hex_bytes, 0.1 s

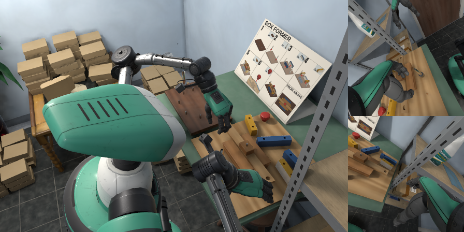R 137 737 409, 0 100 0, 98 0 20, 96, tips 15 -12 123, 21 106 124, 4 106 125, -13 107 122, -28 104 102. L 91 772 707, -1 100 1, -59 -1 81, 42, tips 15 -19 124, 23 -75 125, 6 -76 125, -10 -40 66, -22 -39 60. Base. Camera 1743, -6 71 70, 100 8 0

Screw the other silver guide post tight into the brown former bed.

8008008008008008000008008008008008008008008008008008008008008008008487528BD8007FF7F390F800800800800800800800800800800800800800800800800800800
